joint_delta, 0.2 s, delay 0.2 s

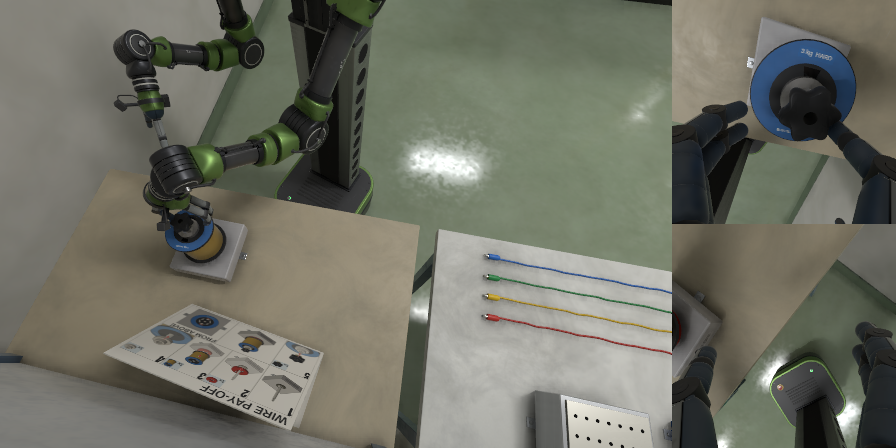R joints 13 -8 133 -141 92 -68, 474 -237 1065, 34 -6 -94, -45 -88 -11, 126, tips 0 -75 146, 12 74 147, -12 74 147. L joints -13 29 94 28 -92 142, 629 35 1092, 0 0 -100, 50 -87 0, 74, tips 0 49 145, 12 -42 146, -12 -42 146. Torso joints 735. Base. Camera 718 540 1836, -33 -22 -92, -52 85 -1

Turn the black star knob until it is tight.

R497504494498499501500t500500500i500500500m500500500 L539465554523463481493t500492500i500500500m500499500 B500500500
